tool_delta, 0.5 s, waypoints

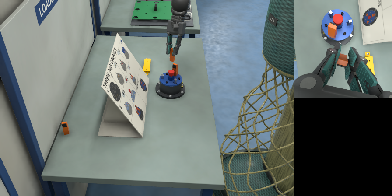R 124 784 1325, -14 94 -32, -90 1 44, 20. Base. Camera 944, 0 63 77, 100 0 0

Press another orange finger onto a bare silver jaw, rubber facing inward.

R534521503473503561480 B500500500
